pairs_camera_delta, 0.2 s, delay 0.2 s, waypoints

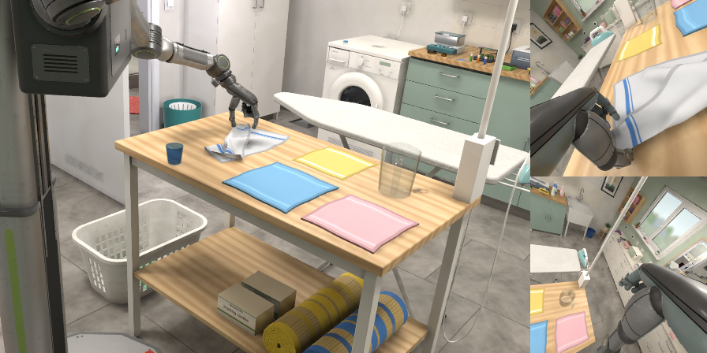R 248 -651 1308, -8 91 40, 99 4 9, 114, tips 18 -13 147, 25 124 148, 5 125 149, -15 125 145, -33 123 122. L -82 -205 2256, -5 91 40, -99 -10 11, 40, tips 18 -16 148, 18 -95 149, 7 -52 88, -12 -48 78, -25 -47 71. Camera 1618, 7 -91 -41

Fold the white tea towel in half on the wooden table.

R: position x=+0 y=+0 z=+0 rotation rx=+0.1 ry=+0.0 rz=+0.0 | L: position x=-8 y=-1 z=+2 grip=-10 thumb thumb_x=+0 thumb_y=-7 thumb_z=+0 index index_x=+0 index_y=+8 index_z=+0 middle middle_x=+0 middle_y=+0 middle_z=+0 ring ring_x=+0 ring_y=+0 ring_z=-1 little little_x=+0 little_y=+0 little_z=-2
